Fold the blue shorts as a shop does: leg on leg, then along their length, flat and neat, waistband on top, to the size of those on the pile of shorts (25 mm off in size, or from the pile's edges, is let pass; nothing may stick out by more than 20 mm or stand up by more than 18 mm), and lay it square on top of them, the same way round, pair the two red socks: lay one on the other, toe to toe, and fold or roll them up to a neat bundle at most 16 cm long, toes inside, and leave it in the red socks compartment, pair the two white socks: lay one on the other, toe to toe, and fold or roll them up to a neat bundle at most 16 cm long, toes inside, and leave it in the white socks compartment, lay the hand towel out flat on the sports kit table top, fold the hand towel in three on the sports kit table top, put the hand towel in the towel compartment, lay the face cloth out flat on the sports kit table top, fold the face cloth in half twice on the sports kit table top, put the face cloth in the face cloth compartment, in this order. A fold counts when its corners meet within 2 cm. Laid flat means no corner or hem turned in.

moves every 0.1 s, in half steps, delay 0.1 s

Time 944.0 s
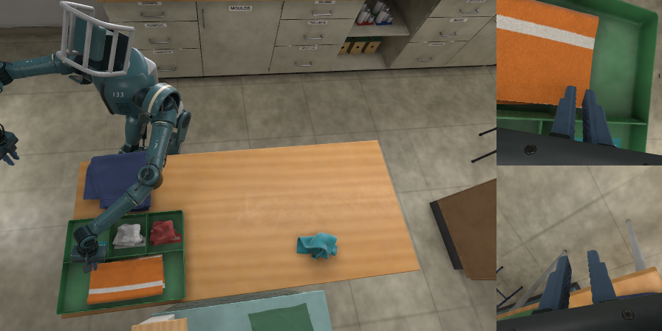C567 R277783362489597476517525595020e260745446 L368806259484588454402481497014e426756340

L582452517511482494500
L586470519511482494500
L588484516510482493500
L589494513509482491500
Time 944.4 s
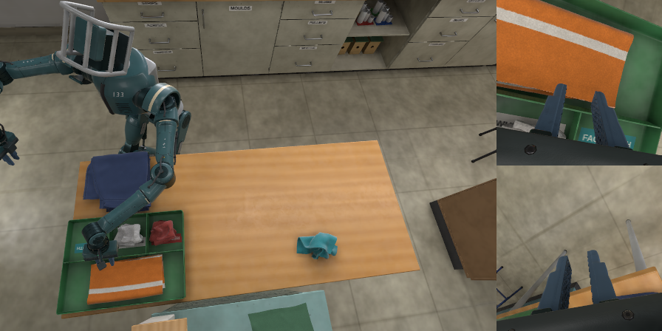C567 R277783362489597476517525595020e260745446 L386798263493591459403485483030e439751339

L591498512509480491500
L593498511507480492500
L593500511507482492500
L591502512509482491500
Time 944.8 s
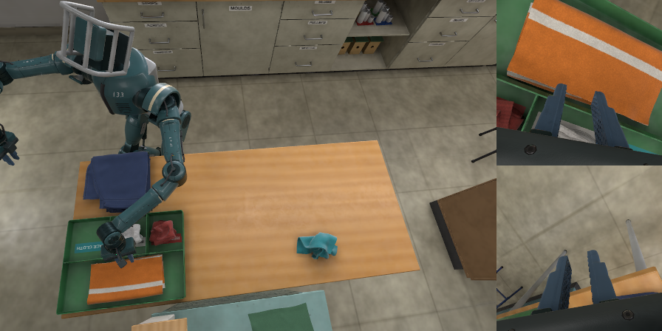C567 R277783362489597476517525595020e260745446 L405797265505593463405492469030e450750341

L593504511509480491500
L593506511507480492500
L597510511507482492500
L601514509509482491500
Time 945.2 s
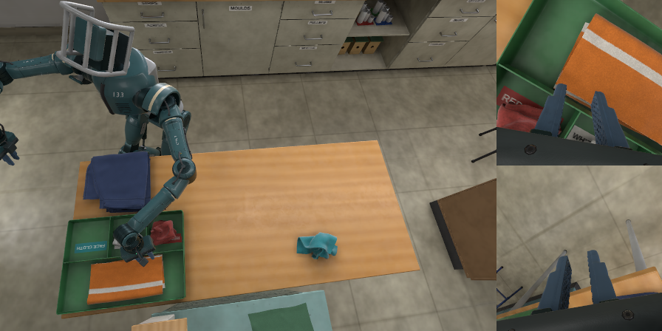C567 R277783362489597476517525595020e260745446 L425798267515594470410500456030e459749344

L603516510509482491500
L602516511507482492500
L593516508507482492500
L582518503505484493500
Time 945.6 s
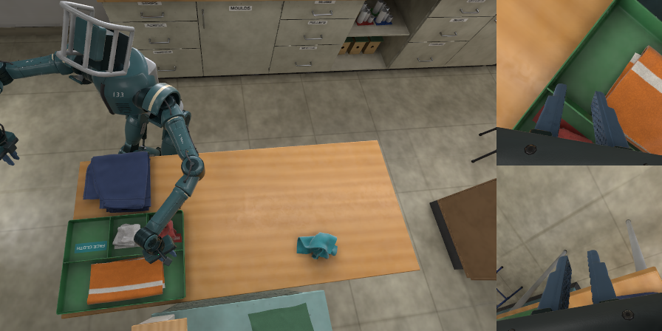C567 R277783362489597476517525595020e260745446 L446801269524594478417508445030e467750347

L563516502506488494500
L549512505504492495500
L527506504
L510502501499498498500
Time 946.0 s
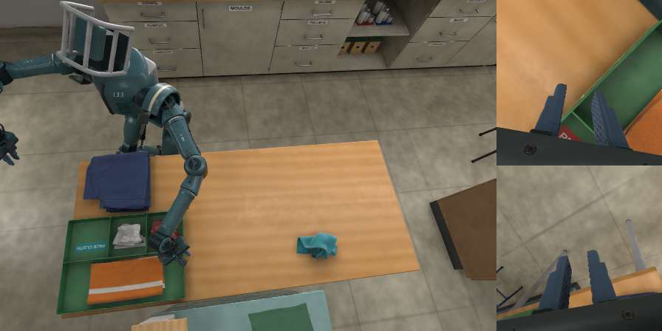C567 R277783362489597476517525595020e260745446 L459805270529594483422514439030e470751348

hold
hold
hold
B499502500
B497505500
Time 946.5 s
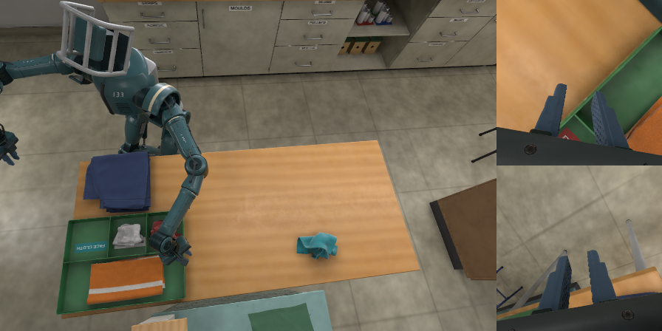C567 R277783362489597476517525595020e260745446 L459805270530594483423514438030e470751349

B494508500
B492511500
B490514500
B488518500
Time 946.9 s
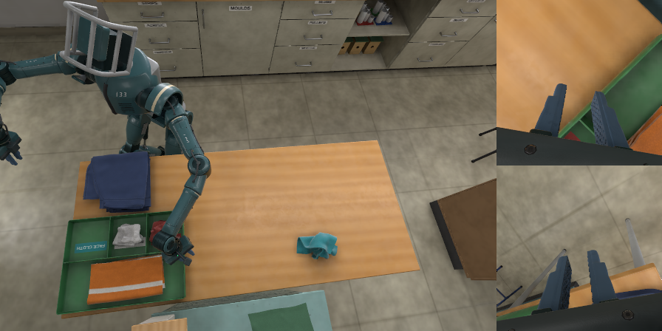C567 R281783363489597476517525595020e264745446 L463805270530594483423514438030e474751349

B485521500
B483524500
B482526501
B480528501
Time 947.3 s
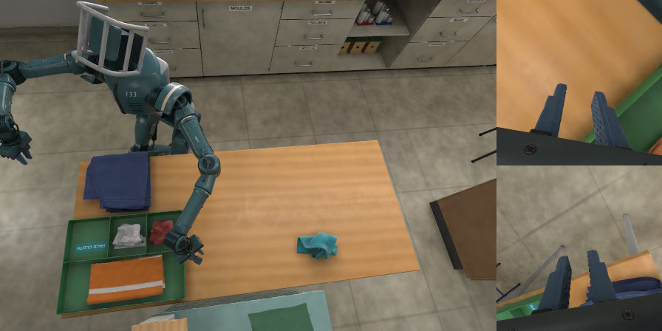C567 R291783364489597477517525595020e274745447 L473805271530594483422514438030e484751350

B479531500
B477533500
B476535500
B474536501
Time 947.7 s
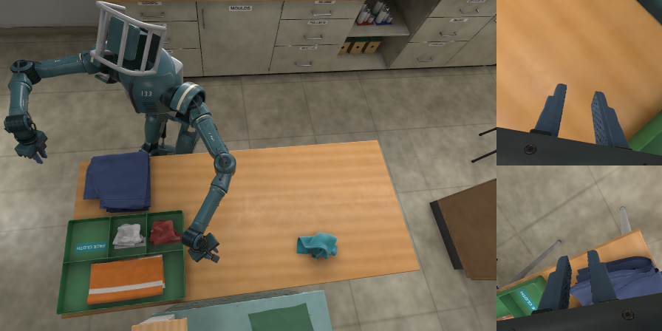C567 R307783365489597476517525595020e290745448 L489805273530594483423514438030e500751352

B473538500
B473539500
B473539500
B473539501
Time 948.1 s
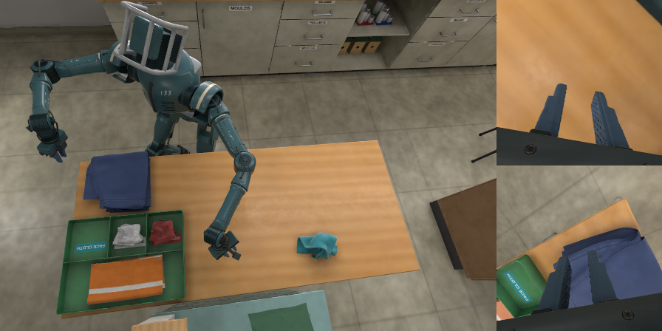C567 R327783367489597476517525595020e309745450 L509805275530594483423514438030e520751354

B472540501
B472541500
B472540500
B472540500
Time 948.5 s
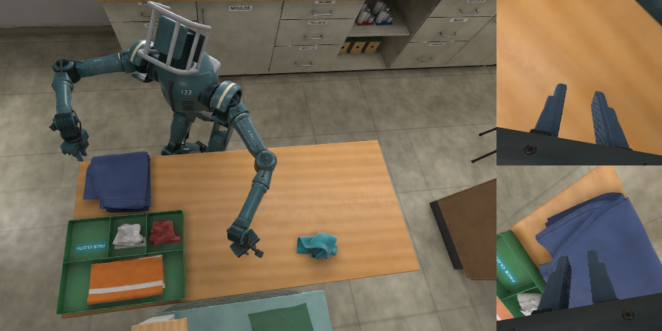C567 R347783369489597476517525595020e330745452 L530805277530594483423513438030e540751356

B473538501
B475536501
B476535500
B476534500
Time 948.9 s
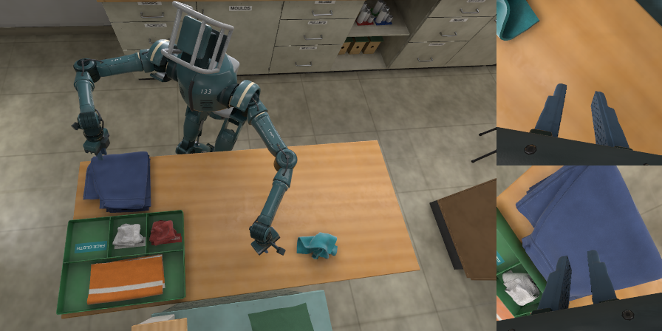C567 R367783371489597476517525595020e350745454 L550805280530594483423513438030e560751359

B477532500
B479530501
B481528500
L499500498 B483525500
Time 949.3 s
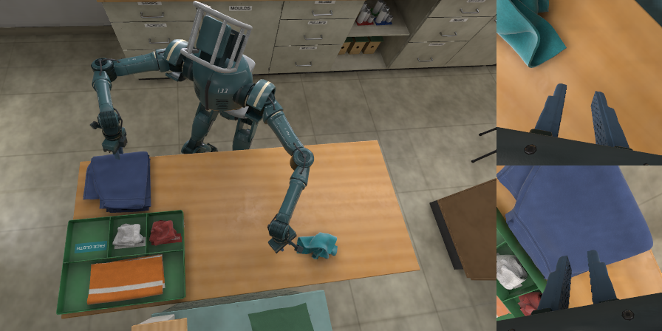C567 R384783373489597476517525595020e366745456 L567805281530594483423513438030e577751361

B485522500
B487519501
B488516500
B490513500
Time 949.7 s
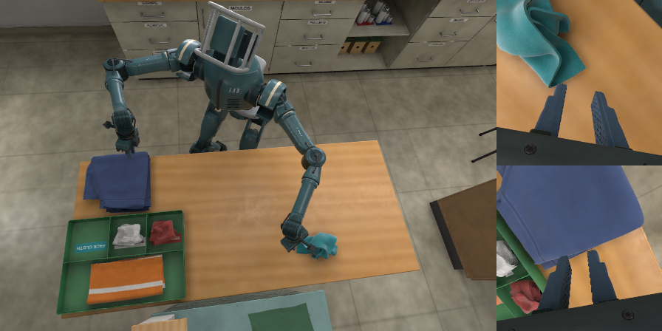C567 R395783374489597476516525595020e378745457 L577805282530594483423514438030e589751362

B493510500
B496507500
hold
hold
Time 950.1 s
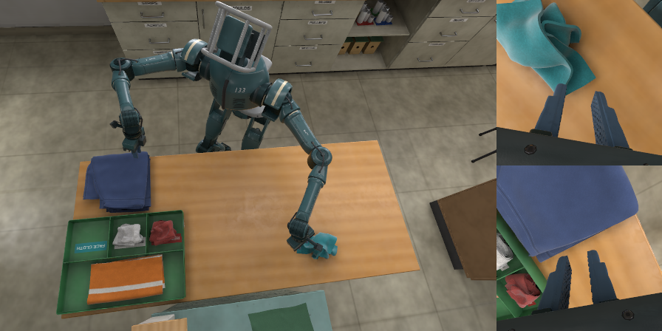C567 R402783375489597476516525595020e384745458 L584805283530594483423513438030e594751362

hold
hold
hold
L501512493
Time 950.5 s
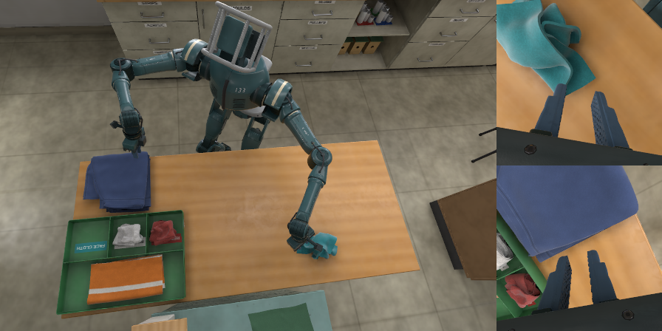C567 R401783375489597476516525595020e384745458 L584805283530594483423514438030e594751362

L500526487
L499542480500498500500
L502548478
L501552481
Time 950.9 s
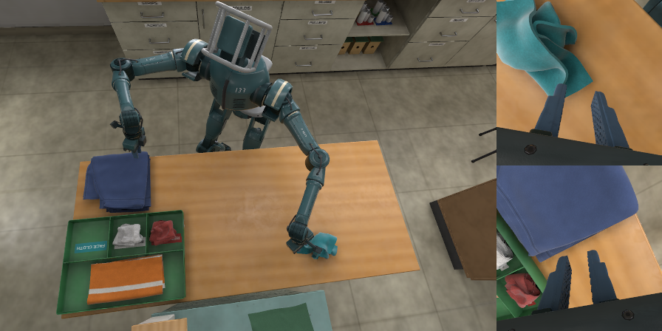C567 R401783375489597476516525595020e384745458 L584810281530594484423514437030e591753361

L503554485
L505554488
L510552493
L507542496
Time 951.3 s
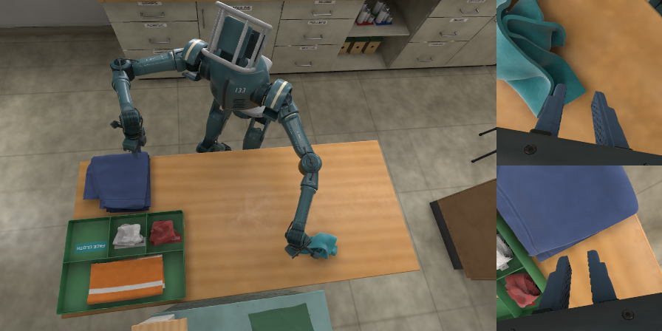C567 R402783375489597476516525595020e384745458 L585821277530594484424514437030e585758358

L505530497
L501516497
L502506499501498502500
L500500500
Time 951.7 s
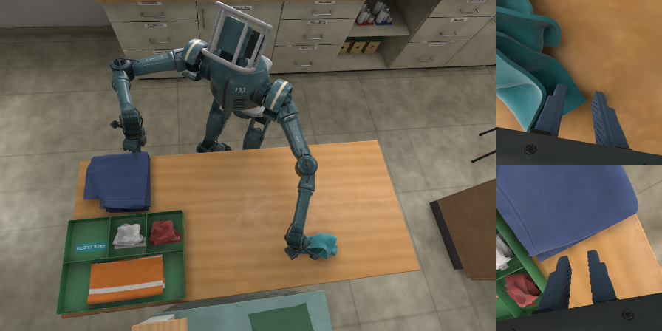C567 R401783375489597476516525595020e384745458 L586828276530594484424514437030e582761358

L500498500500500500500
hold
L500500500
hold
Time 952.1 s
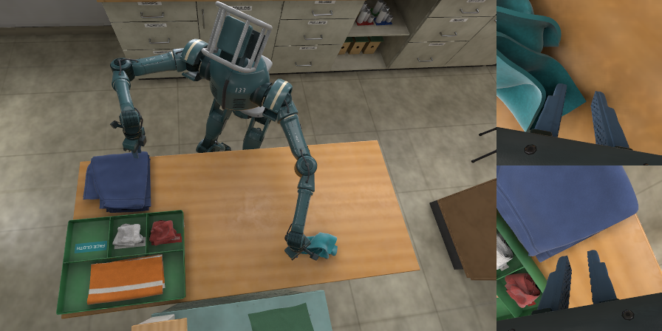C567 R402783375489597476517525595020e384745458 L586828276530594484424513437030e582761358

L500504500
L500506500
L500506500
L500506500
L500506500
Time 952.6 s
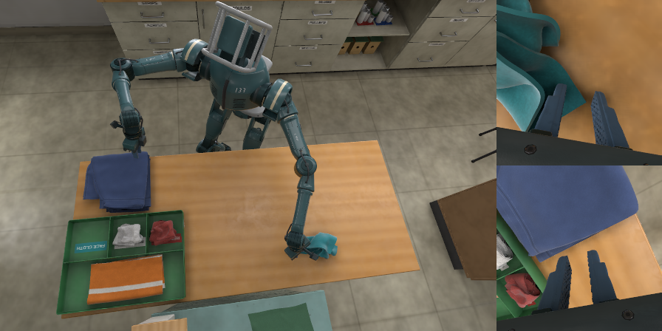C567 R402783375489597476516525595020e384745458 L586829276530594484424513437030e582762358

L500508500
hold
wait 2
L501508502500500500470
L505508504
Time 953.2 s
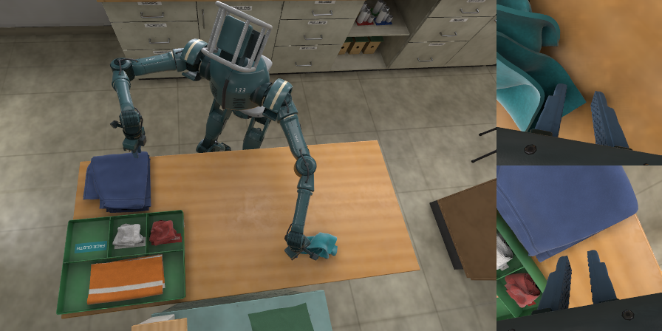C567 R401783375489597476516525595020e384745458 L586829276530594484424513437030e582762358

L509508509
L516506512
L512508509
L508508507
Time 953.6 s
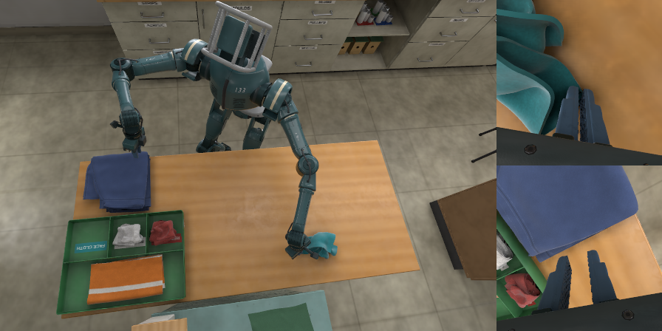C567 R401783375489597476517525595020e384745458 L587829277529594483424512437003e584762359

L508508507
L507510505
hold
hold
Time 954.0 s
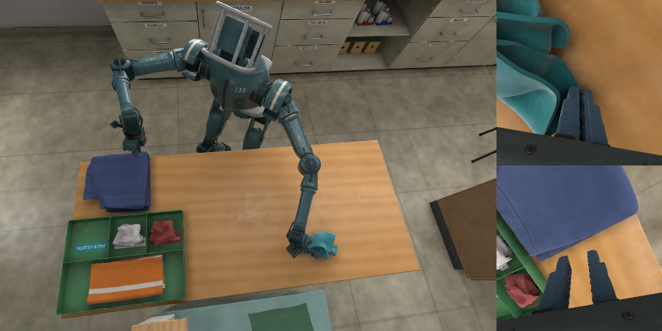C567 R401783375489597476517525595020e384745458 L588829278529594483424512437003e586762359

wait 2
L497494504
L494484506
L489470508
L485460510
L483456514503502501500
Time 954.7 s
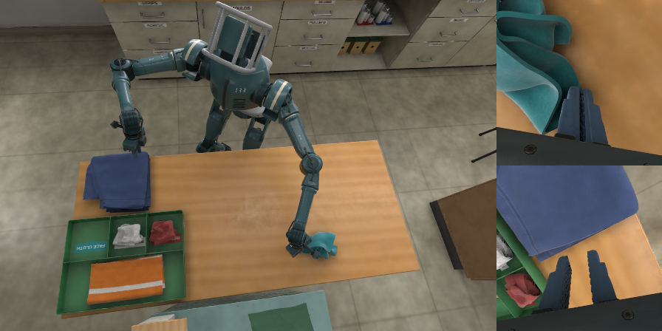C567 R402783374489597476516525595020e384745458 L586826279530594484424513437003e588760360

L481458515505502502500
L482456517506502503500
L483454518506504503500
L485456522506504503500
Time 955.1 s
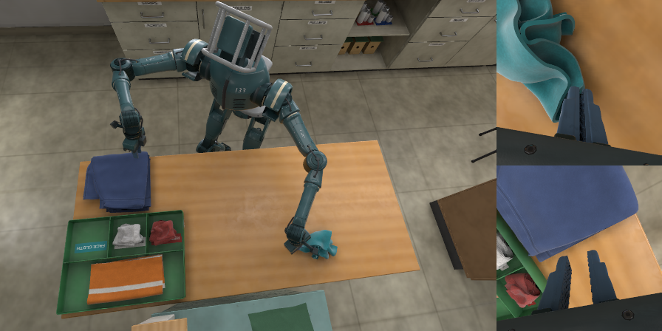C567 R401783375489597476517525595020e384745458 L582816282528595486423514438003e591756361

L485458522505504504500
L487468518504502503500
L491478514
L493490508
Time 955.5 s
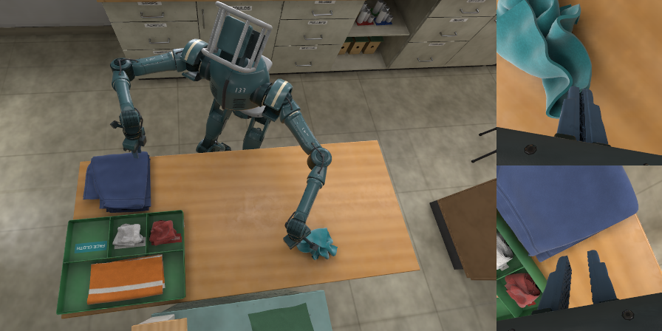C567 R402783375489597476516525595020e384745458 L579808287526596488421514440003e595753362

hold
hold
hold
hold
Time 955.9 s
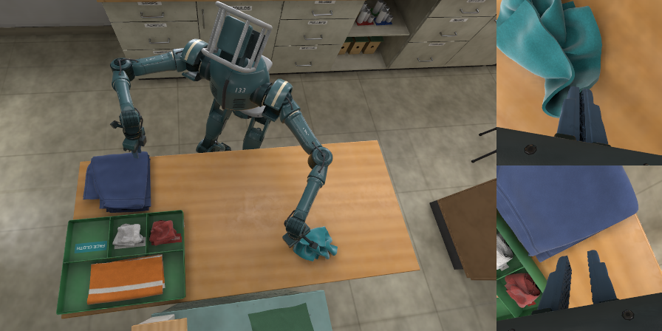C567 R402783375489597476516525595020e384745458 L579806288526596488421514440003e595752363

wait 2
L498486505501502502500
L497470511501504502500
L495454516499506503500
L491448521499506503500
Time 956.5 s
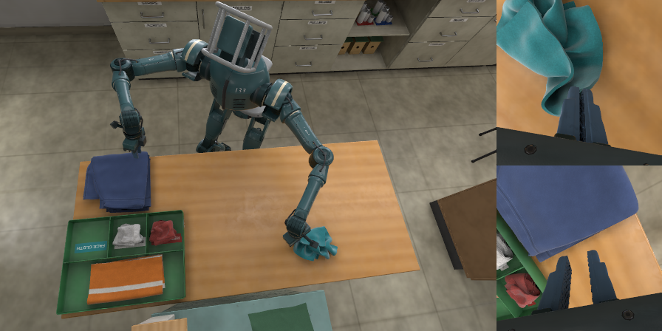C567 R402783375489597476516525595020e384745458 L578803289525596488420514441003e596751363

L490444524499506503500
L489446526
L489446526498504501500
L487448527499506503500
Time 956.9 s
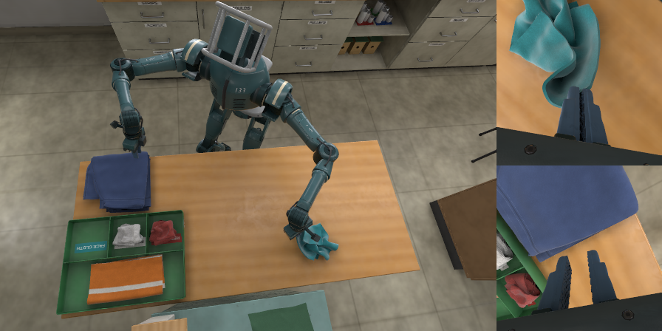C567 R401783375489597476517525595020e384745458 L576792294523596486418512444003e601748366

L487450527499506503500
L486450528501506502500
L481450528498508501500
L481452528496510500500
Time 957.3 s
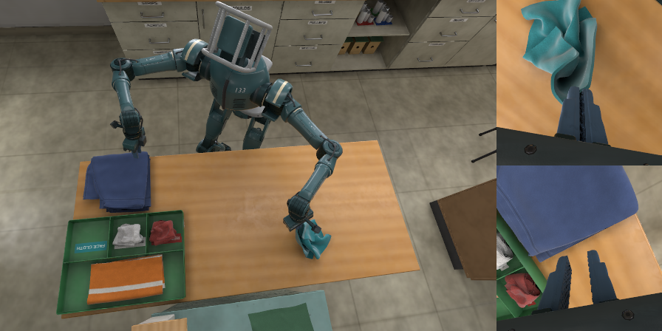C567 R402783375489597476517525595020e384745458 L574781300521597485415510448003e603746368

L481452528495510498500
L480454527495508498500
L476456527496508500500
L475458529496510500500
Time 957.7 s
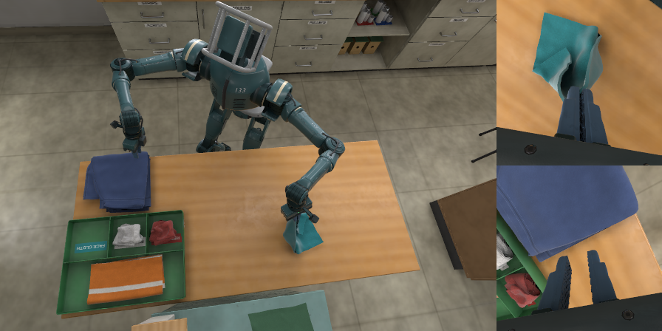C567 R402783375489597476516525595020e384745458 L569771306520596479412508453003e605744370

L475456529495510498500
L473454530495510498500
L471458527496510500500
L474466523496508500500e496478500
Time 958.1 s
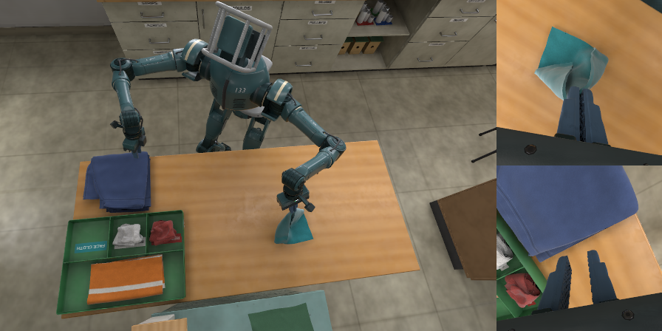C567 R402783375489597476516525595020e384745458 L564761312519595474409507459003e605742370

L478472519497506499500e496476502
L483480516498504501500e499482503
L491490509500502500500
hold
